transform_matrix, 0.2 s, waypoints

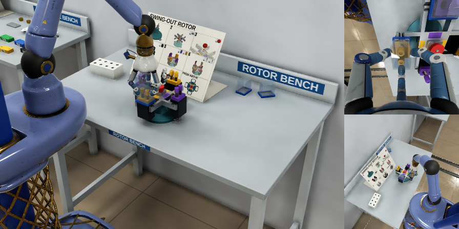R 331 -240 152, 0 2 -100, 84 -54 -1, 45, tips 0 -32 146, 27 15 146, -25 14 146. Base. Camera -783 -1144 943, 69 49 -53, 57 -82 -1
matrix: 0.543 0.840 0.001 0.331 0.840 -0.542 0.018 -0.240 0.016 -0.009 -1.000 0.152; gripper: 0.045; thumb: 0.000 -0.032 0.146; index: 0.027 0.015 0.146; middle: -0.025 0.014 0.146
base: 0.000 0.000 0.000

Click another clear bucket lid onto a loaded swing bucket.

matrix: 0.542 0.840 0.001 0.331 0.840 -0.542 0.018 -0.240 0.016 -0.009 -1.000 0.152; gripper: 0.049; thumb: 0.000 -0.034 0.146; index: 0.029 0.016 0.146; middle: -0.027 0.015 0.146
